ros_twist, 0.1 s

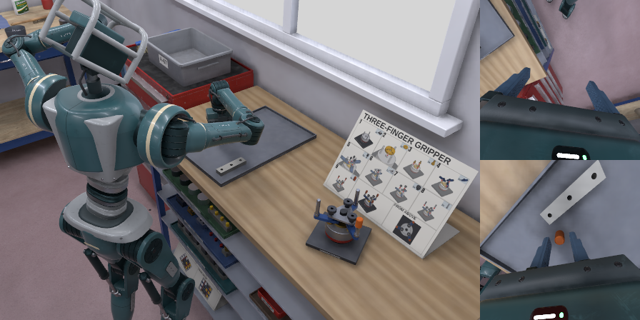R 527 -111 39, 0 0 -100, 64 -77 0, 36. L 330 249 297, 0 0 -100, -42 91 0, 110. Base. Camera -762 -862 1023, 71 37 -60, 45 -89 -1

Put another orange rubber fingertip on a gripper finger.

right_twist: {linear: {x: 0.002, y: -0.001, z: -0.039}, angular: {x: 0.00, y: 0.00, z: 0.00}}
right_gripper: {position: 0.036}
left_twist: {linear: {x: 0.000, y: 0.000, z: 0.000}, angular: {x: 0.00, y: 0.00, z: 0.00}}
left_gripper: {position: 0.110}
cmd_vel: {linear: {x: 0.000, y: 0.000}, angular: {z: 0.00}}
